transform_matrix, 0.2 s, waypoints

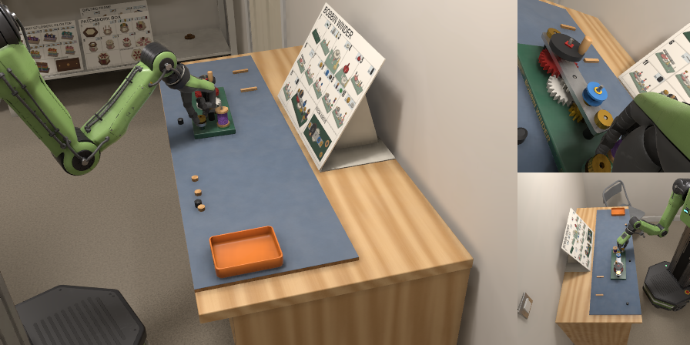R 520 -123 63, 0 -2 -100, 99 16 0, 9, tips 10 30 124, 19 63 126, 7 45 69, -10 41 62. Base. Camera -99 -1353 780, 45 70 -55, 82 -57 -6
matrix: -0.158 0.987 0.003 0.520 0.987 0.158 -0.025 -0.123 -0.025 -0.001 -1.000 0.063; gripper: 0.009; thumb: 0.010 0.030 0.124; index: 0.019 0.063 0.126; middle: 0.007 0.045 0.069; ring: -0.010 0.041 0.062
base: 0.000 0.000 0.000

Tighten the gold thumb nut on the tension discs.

matrix: -0.157 0.988 0.002 0.520 0.987 0.157 -0.025 -0.124 -0.025 -0.002 -1.000 0.064; gripper: 0.014; thumb: 0.016 0.026 0.124; index: 0.015 0.067 0.126
base: 0.000 0.000 -0.001
